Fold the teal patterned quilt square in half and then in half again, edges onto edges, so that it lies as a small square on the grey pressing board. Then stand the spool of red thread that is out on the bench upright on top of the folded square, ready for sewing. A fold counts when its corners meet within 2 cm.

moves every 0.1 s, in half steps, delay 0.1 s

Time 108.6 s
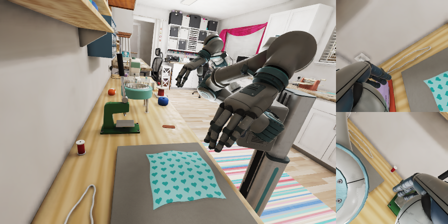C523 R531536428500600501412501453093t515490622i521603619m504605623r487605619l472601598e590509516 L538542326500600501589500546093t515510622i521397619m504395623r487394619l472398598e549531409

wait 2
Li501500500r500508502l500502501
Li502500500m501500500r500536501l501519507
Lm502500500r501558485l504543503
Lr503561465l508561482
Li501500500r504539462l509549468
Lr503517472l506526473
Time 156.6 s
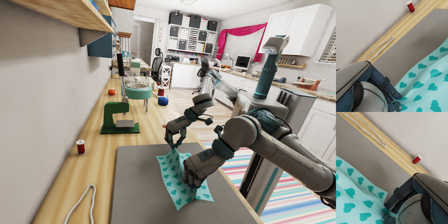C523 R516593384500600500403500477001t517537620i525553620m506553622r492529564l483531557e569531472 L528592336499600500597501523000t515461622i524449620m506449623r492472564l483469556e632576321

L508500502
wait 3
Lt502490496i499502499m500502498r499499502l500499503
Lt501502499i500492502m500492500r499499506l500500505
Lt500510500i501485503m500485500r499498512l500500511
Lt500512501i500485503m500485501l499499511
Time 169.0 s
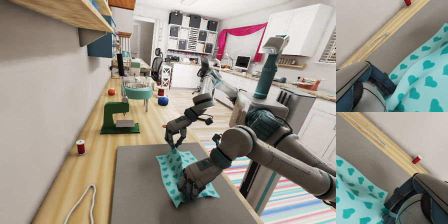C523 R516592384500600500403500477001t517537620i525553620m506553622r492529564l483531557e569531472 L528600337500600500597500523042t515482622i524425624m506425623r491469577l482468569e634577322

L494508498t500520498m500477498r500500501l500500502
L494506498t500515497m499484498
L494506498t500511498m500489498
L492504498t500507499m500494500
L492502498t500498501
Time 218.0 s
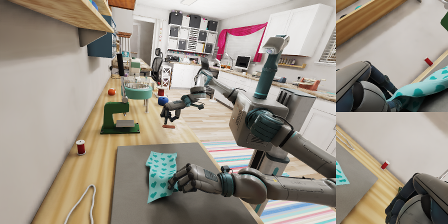C523 R507584419472595491409470470000t521544580i518549619m506536587r492531578l480532571e568536514 L514594334426567502567574493000t515458623i524441622m506445625r492471564l483469556e652577331

R521484542500488500500e523506555 L496488507484516497500e461358484
R528478559500484500500e535510571 L494486506478522495500
R534474567500482500500e546510581 L493484510475526494500
R534470567500482500500e551510578 L495482511476526495500
R535472565501482498500 L496484507476526495500
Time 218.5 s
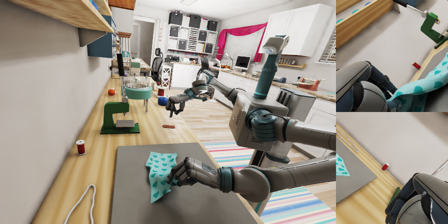C523 R515577435473595487415470458000t521544580i518549619m506536587r492531578l480532571e579538534 L513590337429571503565567464000t515458623i524441622m506445625r492471564l483469556e640537328

R533474562501482498500 L496486507475526494500
R526480552501484498500 L495484509475526494500
R519484539499488498500 L495484509476524495500
R511490520 L495486511476524495500
L497486511476526495500
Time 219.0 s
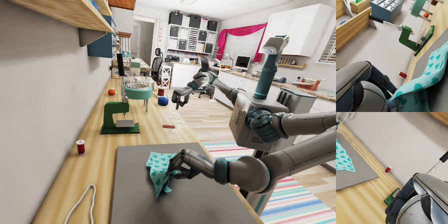C523 R521572447475595483420470448000t521544580i518549619m506536587r492531578l480532571e590541547 L512586340434575502556552435000t516458623i524441622m506445625r492471564l483469556e630522333

L497486511476526495500
L498486514475524499500
L500488515476520509500
L501488517478518518500
L503490518479516521500
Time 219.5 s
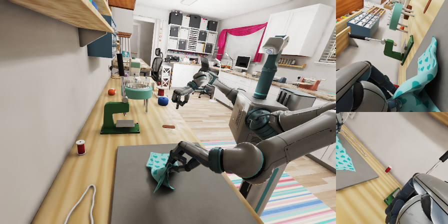C523 R521572447476596483420471448000t521544580i518549619m506536587r492531578l480532571e590540547 L511582344431572499539536415000t516458623i524441622m506445625r492471564l483469556e628518335

R500500500 L503492518477516520500
L502494520477518522500e512510495
L502494520477518522500e510508495
L504496522478516523500e509508497
L504496520478516523500e507508498
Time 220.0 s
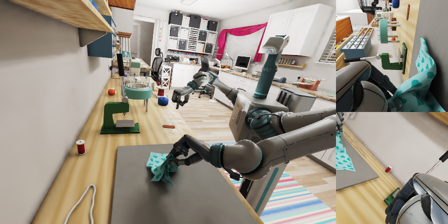C523 R521572447476596483420471448000t521544580i518549619m506536587r492531578l480532571e590540547 L512580349417555497518523404000t516458623i524441622m506445625r492471564l483469556e631521334

L502498520477516520500e507510496
R500500500 L502498521477518520500e504508495
L502500521479518521500e501506496
L502500521477516520500e501508496
L501500525473514515500e499498502
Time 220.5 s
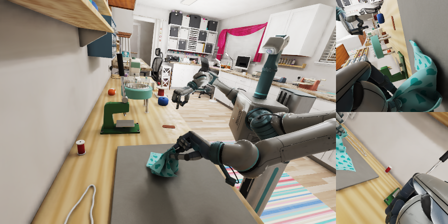C523 R521572446476596483420471448000t521544580i518549619m506536587r492531578l480532571e590540547 L512579355407538501500504400000t517458623i524440622m506445625r492471564l483469556e633524333

L501500530469514507500e492476514
L500502534467512505500e485462523
L498504535465512504500e485466523
L498506535466512502500
L498506533468512503500
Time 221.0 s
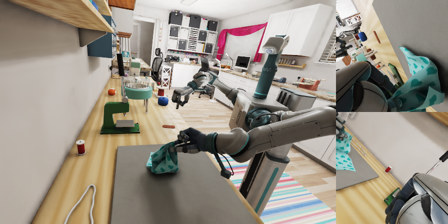C523 R521572447476596483420471448000t521544580i518549619m506536587r492531578l480532571e590540547 L512580363406533501489473404000t517458623i524440622m506445625r492471564l483469556e630516337

L499506529472510504500
L501504523476510503500
L500502513487506502500
hold
L500500500500500500500
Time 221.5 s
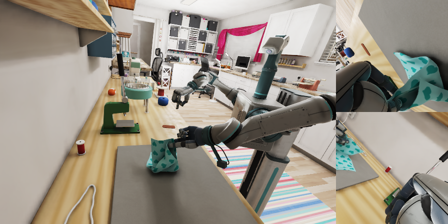C523 R521572447476596483420471448000t521544580i518549619m506536587r492531578l480532571e590540547 L512580368405531502484457411000t517458623i524440622m506445625r492471564l483469556e628513340

L500500500
hold
hold
hold
hold
L499496489511494497500
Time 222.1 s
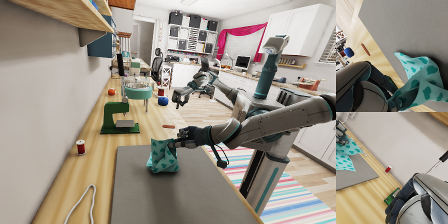C523 R521572446476596483420471448000t521544580i518549619m506536587r492531578l480532571e590540547 L512580368405531502484457411000t517458623i524440622m506445625r492471564l483469556e628513340

L501490477525490495500
L501488471531488493500
L501488471531488493500
L499488470531488493500
L499488470534486492500
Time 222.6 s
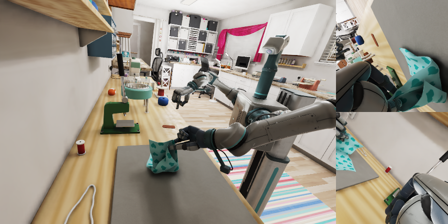C523 R521572446476596483420471448000t521544580i518549619m506536587r492531578l480532571e590540547 L512578362407536501491479403000t517458623i524440622m506445625r492471564l483469556e630516338

L499490470533486493500
L499490470533486493500
L497490476532484491500
L497492482529482488500
L496492484526480485500
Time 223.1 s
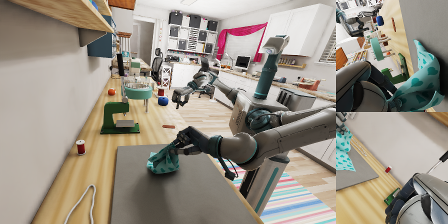C523 R521572446476596483420471448000t521544580i518549619m506536587r492531578l480532571e590540547 L511575355410543500504510401000t517458623i524440622m506445625r492471564l483469556e631517337

L496492486526480485500
L496494486527480487500
L496494486527480487500
L496492486526480485500
L495492488526480485500e503494505
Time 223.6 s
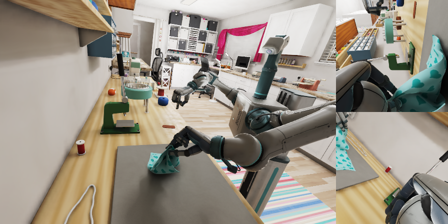C523 R521572446476596483420471448000t521544580i518549619m506536587r492531578l480532571e590540547 L511574351416555497523531408000t516458623i524440622m506445625r492471564l483469556e630515338

L495494488526480485500e507506496
L494494486527480485500e508508494
L494494486527478485500e504504499
L494494486525480487500e501498502
L493494488525480487500e499496504
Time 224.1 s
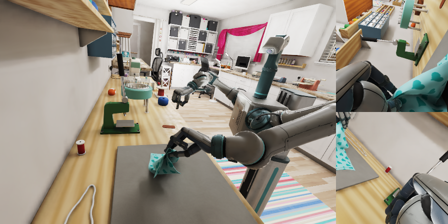C523 R521572446476596483420471448000t521544580i518549619m506536587r492531578l480532571e590540547 L509573347426567497545547424000t516458623i524440622m506445625r492471564l483469556e631515339

L492494485525480487500e500500500
L492496485526478489500e508510494
L494496486525476493500e514520488
L493498488525474495500e520528483
L493498488524472497500e521534479
